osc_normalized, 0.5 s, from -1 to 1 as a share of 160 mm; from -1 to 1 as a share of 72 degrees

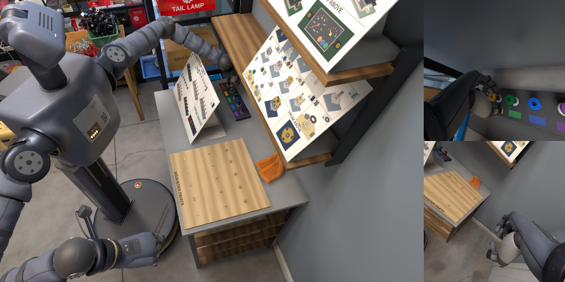R 441 -300 352, 0 1 -100, 76 65 0, 11, tips 17 28 107, 17 66 108, 6 43 74, -10 40 66, -21 39 60. L 433 673 93, -3 -8 -100, -32 -94 9, 30, tips 15 -24 124, 24 -69 125, 6 -70 126, -10 -40 66, -21 -39 60. Base. Camera 661 -401 1082, -19 55 -81, 95 31 -1

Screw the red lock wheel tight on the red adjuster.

[0.000, 0.000, 0.000, 0.000, 0.000, 0.000, 0.76, 0.000, 0.000, 0.000, 0.000, 0.000, 0.000, 0.000, 0.000, 0.000, 0.000, 0.000, 0.000, 0.000, 0.000, 0.000, -0.269, 0.387, -0.013, -0.030, 0.015, -0.164, 0.37, 0.000, 0.000, 0.000, 0.000, 0.000, 0.000, 0.000, 0.000, 0.000, 0.000, 0.000, 0.000, 0.000, 0.000, 0.000, 0.000, 0.000, 0.000]
